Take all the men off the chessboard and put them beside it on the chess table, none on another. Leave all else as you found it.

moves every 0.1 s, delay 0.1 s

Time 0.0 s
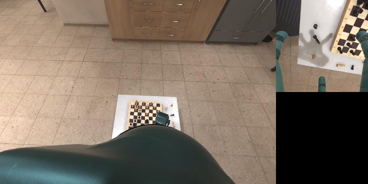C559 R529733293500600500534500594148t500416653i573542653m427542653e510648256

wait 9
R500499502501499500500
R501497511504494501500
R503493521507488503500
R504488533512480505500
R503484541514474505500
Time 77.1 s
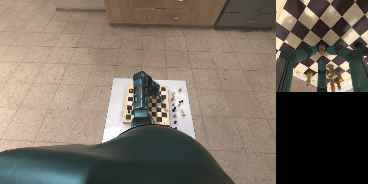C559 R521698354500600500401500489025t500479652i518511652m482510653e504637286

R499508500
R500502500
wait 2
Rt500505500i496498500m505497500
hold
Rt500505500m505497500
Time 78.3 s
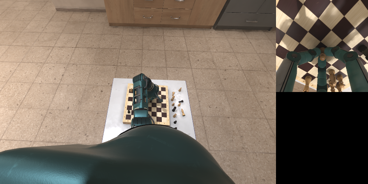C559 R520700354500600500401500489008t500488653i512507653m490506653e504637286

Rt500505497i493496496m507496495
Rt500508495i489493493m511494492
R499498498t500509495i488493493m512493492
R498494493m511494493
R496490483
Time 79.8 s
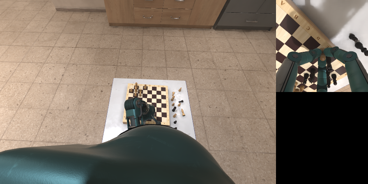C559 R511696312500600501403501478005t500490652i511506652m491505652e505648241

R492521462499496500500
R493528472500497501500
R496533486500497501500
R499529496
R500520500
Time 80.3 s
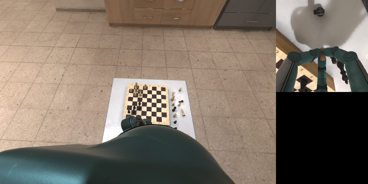C559 R508709298500600500404500472005t500490652i511506652m491505652e509647230

R499510501
R499504501
R500501500
hold
hold
Rt500504498i494497497m506497497
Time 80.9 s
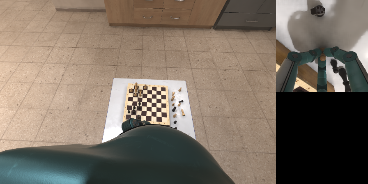C559 R508712298500600500404500472008t500489652i512507652m490506652e509647230

Rt500499500i499500500m501500500
Ri501500500m499500500
Rt500499500i501501500m499501500
Rt500498500i502501500m498501500
Rt500497500i502501500m498501500
Rt500491500i507504500m492505500
hold
Ri504502500
hold
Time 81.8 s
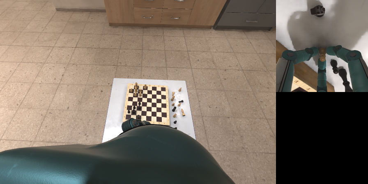C559 R508713298500600500404500472024t500480652i518511652m483510652e508647230

R500494501
R500484502
R499477506500497500500
R497475511500491500500
R495476516500486500500
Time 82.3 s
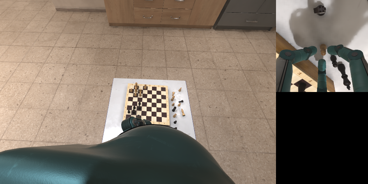C559 R507706300500600500405500469026t500479652i519511652m481511652e508647231

R494478519500484500500
R494480521500485500500
R494480522500485500500
R494481524500485500500
R494482525500484500500
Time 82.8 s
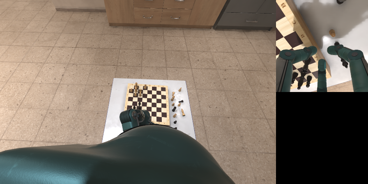C559 R504694310500600500417500444026t500479652i519511652m481511652e506648238

R494485525500488500500
R493487525500494500500
R495491519
R497495509
R499499502
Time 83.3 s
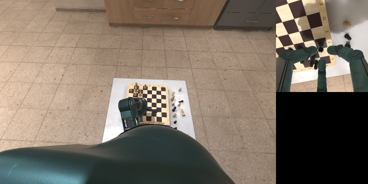C560 R501688322500600500426500433026t500479652i519511652m481511652e503648248

hold
hold
R500518499
R499533498
R499530498
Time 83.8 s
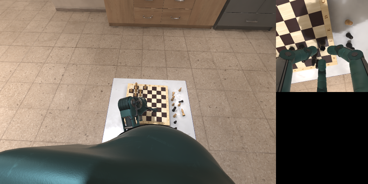C559 R501692322500600500426500433026t500479652i519511652m481511652e504648247

R499517499
R500507500
R500503500
hold
hold
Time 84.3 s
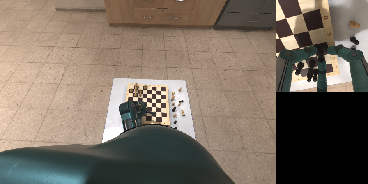C559 R501699321500600500426500433026t500479652i519511652m481511652e504648246

Rt500502500i498499500m501499500
Rt500504500i496498500m503498500
hold
Rt500504500i496498500m503498500
Rt500504500i496498500m503498500
Rt500504500i496498500m503498500
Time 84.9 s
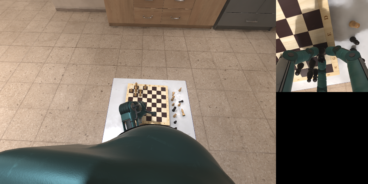C559 R501699321500600500426500433016t500484652i514508652m485509652e504648246

Rt500504500i496498500m504498500
Rt500504500i496498500m504498500
Rt500504500i496498500m504498500
Rt500500499i499499500m501500500
Rt500503498i495497497m505497497
R500500500t500507496i490494494m510495494
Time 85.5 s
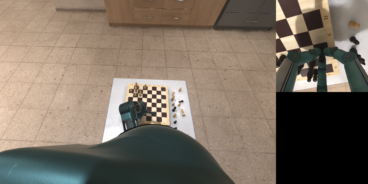C559 R501699321500600500426500433009t500488652i511506653m488507653e504649246

R500499500t500509495i488493492m512493492
R497495497m511494493
R492491493t500508496
R482490486500499500500
R474491478
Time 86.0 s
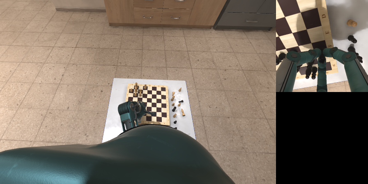C559 R499697319500600500426500433006t500489651i509505652m489506651e504649245

R468494473500498500500
R467498472500497500500
R466502472499496500500
R468507473499496501500
R472515477499496501500
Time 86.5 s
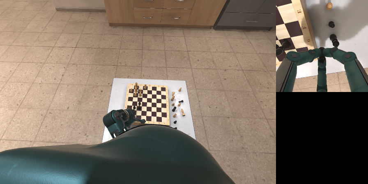C559 R482695306501600501430501429006t500489651i509505652m489506651e508648240

R479524483499497501500
R488531491500497501500
R496534497
R500526500
R500515501
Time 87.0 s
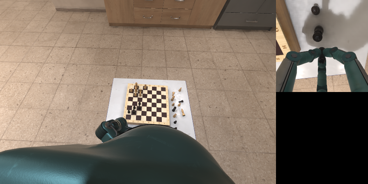C559 R475709299500600500433500426006t500489651i509505652m489506651e509648239

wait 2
R500501500
hold
Rt500506498i492495496m508495496
Rt500502499i497498499m503498499
Rt500499500i501500500m499500500
Rt500499500m499501500
Rt500498500i502501500m498501500
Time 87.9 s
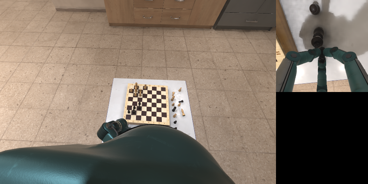C559 R474711300500600501433500426009t500488652i511506652m488507652e509648240

Rt500498500i502501500m498501500
Rt500494500i506503500m495503500
Rt500491500i508505500m493504500
hold
Rt500495501m496502501
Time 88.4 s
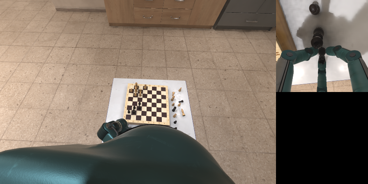C559 R475711300500600500433500426026t500479652i518510652m482511652e509648240

R500498500
R500489500
R501478501
R505467508499503500500
R511461516499506500500
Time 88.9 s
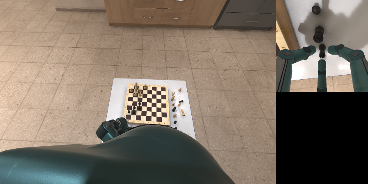C559 R475703301500600500432500427030t500477653i520511652m480512653e508648240

R517460524500510499500
R521462529500514499500
R523463532500516500500
R525465533500515500500
R526468536500515499500
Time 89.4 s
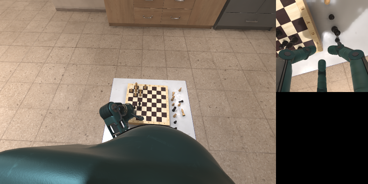C559 R486683316499600500417499445030t500477653i520511652m480512653e501648251

R527471538500515499500
R529475540500516499500
R529483539500515499500
R523504532500512499500
R516526523500509499500
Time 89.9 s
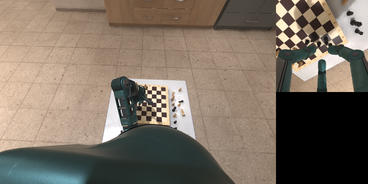C560 R500674335500600499405500468030t500477653i520511652m480512653e498644272

R507536512
R501533504
R499521500501500500500
R499508500
hold
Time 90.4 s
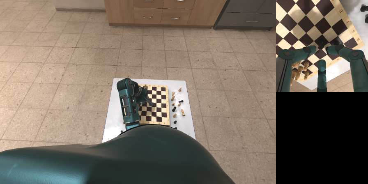C559 R502687339500600500404500472030t500477653i520511652m480512653e499644271

hold
R501522500
R502541501
R502538500
R501521500
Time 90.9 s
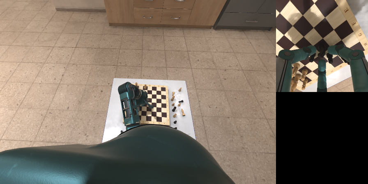C560 R503699339500600500404500472030t500477653i520511652m480512653e499644270

R501508500
hold
R500500500
hold
Rt500503500i498499501m503498500
Rt500506500i497498501m505497500
Ri496498500
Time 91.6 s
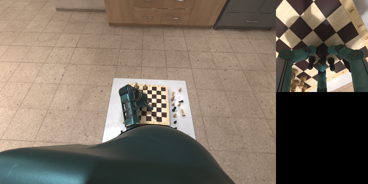C559 R503701339500600500404500472027t500478653i519511653m481511653e499645269

Rt500506500i495497500m505497500
Rt500506500i495497500m505497500
Rt500506500i495497500m505497500
Rt500506500i495497500m505497500
Rm503498500
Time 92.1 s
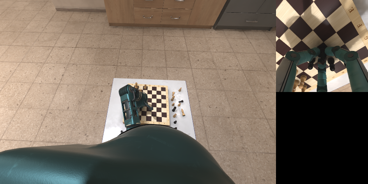C559 R503701339500600500404500472011t500487653i513508653m488507653e499645269

Rt500504498i494497497m506497497
Rt500507495i490494493m511494493
R500499500t500510494i486492491m514492491
R501494499t500509495i487493492
R502487496
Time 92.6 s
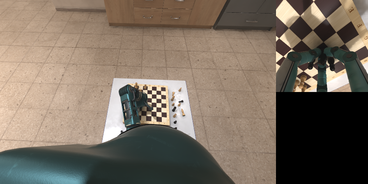C559 R503700339500600500404500472008t500489652i512507652m490506652e499645269

R506484484500501500500m512493493
R510484472500502500500
R513491463500504500500
R515498460500505500500
R516504458499505500500
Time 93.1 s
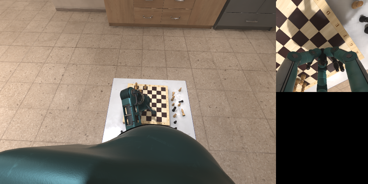C559 R507694327500600501403500476008t500489652i512507652m490506652e502648256

R515507459499505500500
R514511461500506500500
R514514462500506500500
R513519464500505500500
R512524467499505499500
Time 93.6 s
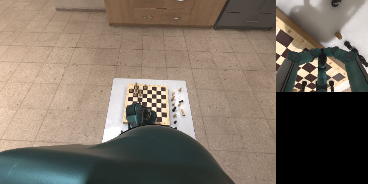C559 R515699306500600500401500486008t500489652i512507652m490506652e505648236

R509529477499504499500
R505531487500503500500
R502524495
R500514499
R500506501
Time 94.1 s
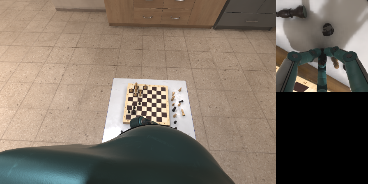C559 R518712297500600500400500491008t500489652i512507652m490506652e506647230

hold
hold
R500500500
hold
hold
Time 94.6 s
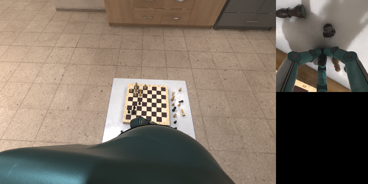C559 R518713297500600500400500491007t500489652i511507652m490506652e506647230

hold
Rt500507496i490494494m511494493
Rt500503499i496498498m505497498
Rt500499500i501500500m499500500
Rt500499500
Rt500498500i501501500m499501500
Rt500498500i502501500m498501500
Rt500495500i504502500m496502500
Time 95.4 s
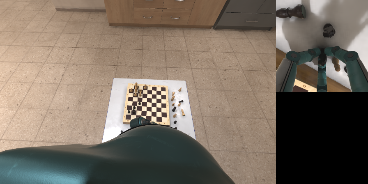C559 R518713297500600500400500491013t500487652i514508652m487507653e506647230

Rt500490500i509505500m491505499
Ri507504500m493504499
Ri503502500
hold
R500492500
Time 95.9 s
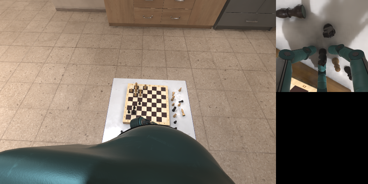C559 R518713297500600500400500491030t500477652i520512652m480512652e506647230

R501482500
R501469501
R501459503500499500500
R499456509500498500500
R496461516499498500500
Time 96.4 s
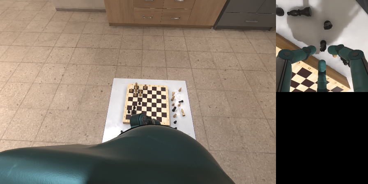C559 R518697299500600501401500490030t500477652i520512652m480512652e505648231

R491472527499498500500
R488482537500497500500
R486491543500497500500
R486496546500497500500
R486499546500497500500
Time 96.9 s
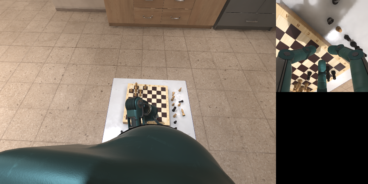C559 R512688318500600500401500485030t500477652i520512652m480512652e503648252

R486499546500497500500
R486501546
R486503547
R487504542501499500500
R488503536
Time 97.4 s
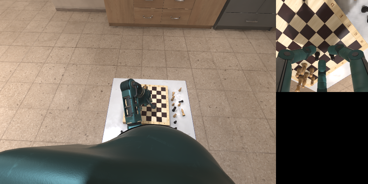C560 R505689341501600500402500482030t500477652i520512652m479512652e499643274

R492502522
hold
R500500501
hold
R500501500
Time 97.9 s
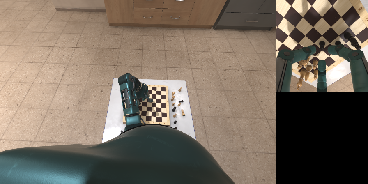C559 R503689347500600500402500482030t500477652i520512652m479512652e498640280

R500513500
R501528500
R501528500
R501518500
R500508500
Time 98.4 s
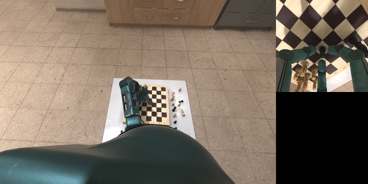C560 R503699347500600500402500482030t500477652i520512652m479512652e498641279

R500503500
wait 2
Rt500504500i496498500m503498500
R500500500t500505500
Rt500505500i496498500m503498500
Rt500505500i496498500m504498500
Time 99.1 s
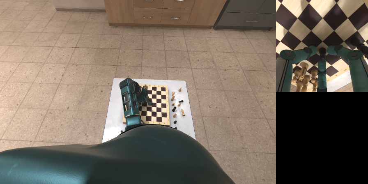C559 R503700347500600500402500482023t500481652i517510652m482511652e498641279

Rt500505500i496498500
Rt500505500i496498500m504498500
Rt500505500i496497500m504498500
Rt500505500i496497500m504498500
Rt500505500i496497500m504498500
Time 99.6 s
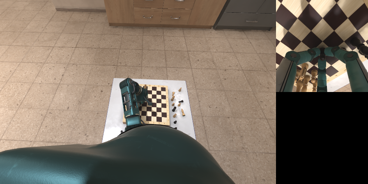C559 R503700347500600500402500482011t500488652i512507653m487508652e498641279

Rt500501500i497499500m504498500
Rt500503498i495497497m504498498
Rt500506496i491495494m509495495
Rt500510494i487493491m512493492
Rt500509495i488493492
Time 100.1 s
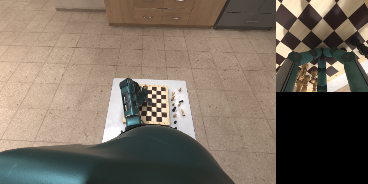C559 R503700347500600500402500482006t500491652i510506652m489507652e498641279

R500498500t500508496
R499492500
R493486499500498500500i489494493
R479483497500491500500
R466486496499485500500
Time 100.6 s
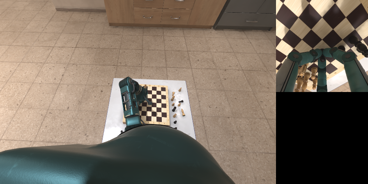C559 R501696347500600501402500479005t500491652i509505652m489506652e497641278

R458495496499483500500
R454503497500483500500
R454510497500483501500
R455516497500483501500
R457523497500483501500
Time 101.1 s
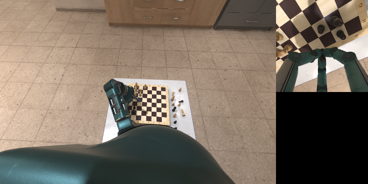C559 R479696345500600500413500451005t500491652i509505652m489506652e489641276

R464529497500483500500
R477532497500483501500
R490529498500486501500
R498521499500492501500
R500512500
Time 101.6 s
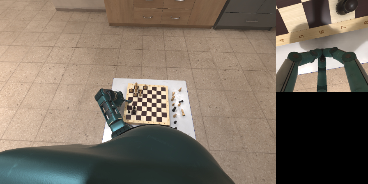C559 R466711344500600499430500428005t500491652i509505652m489506652e486640276

R500505500
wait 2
Rt500505498i493496497m507496497
Rt500501500i499499500m501499500
Rt500499500i501500500m499500500
Rt500498500i501501500m499501500
Rt500498499i502501499m498501499
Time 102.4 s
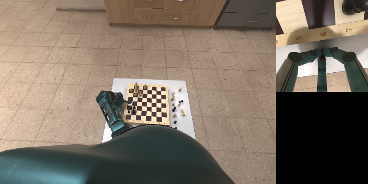C559 R466712344500600500431500428008t500490652i511506652m488507652e486640276

Rt500497500
Rt500491500i507504500m493504500
Rt500491501m493504501
Ri505503501m495503501
Rm499500501
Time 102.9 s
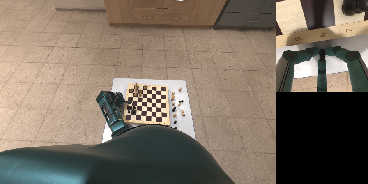C559 R466713344500600500431500428024t500480652i517510652m481511652e486640276

R500496500
R500487501
R503477504500499500500
R509469511500497500500
R516466518500494500500
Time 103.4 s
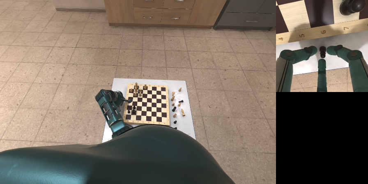C559 R467706345500600500432500427026t500479653i518510652m481511653e487641275

R522469525500490500500
R526473529500488500500
R527476531500487500500
R527479533500487500500
R528481535501487500500
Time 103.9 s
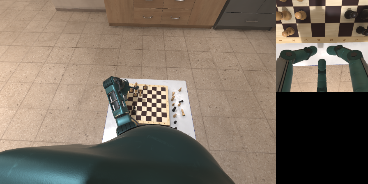C559 R479691359500600500447499415026t500479653i518510652m481511653e492638283

R528483535501488500500
R528484534500490500500
R527485533500494500500
R526488530501497500500
R520492523
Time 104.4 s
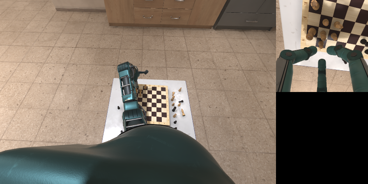C559 R493683377500600499462499408026t500479653i518510652m481511653e497630297

R511496512
hold
hold
R499519500
R499536501
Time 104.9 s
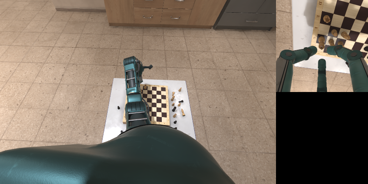C559 R497682382500600500462500407026t500479653i518510652m481511653e498628300

R499534500
R500518500
R500507500
hold
R500500500
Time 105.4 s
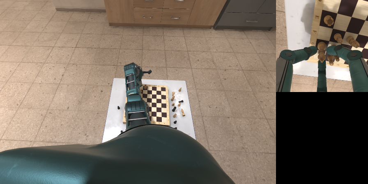C559 R497694382500600500462500407026t500479653i518510652m481511653e498627300

hold
Rt500503500i498499500m503498500
Rt500505500i496498500m505497500
Rt500505500m505497500
Rt500505500i496498500m505497500
Rt500505500i496498500m505497500
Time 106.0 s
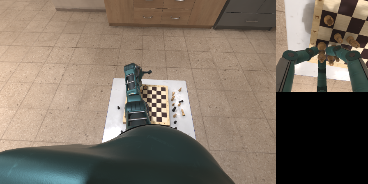C559 R497694382500600500462500407016t500484653i515508652m486508653e498627300

Rt500505500i496498500m505497499
Rt500505500i496498500m506497499
Rt500502499i498499499m504498498
Rt500505496i493496495m508495495
Rt500509494i488493492m512493492
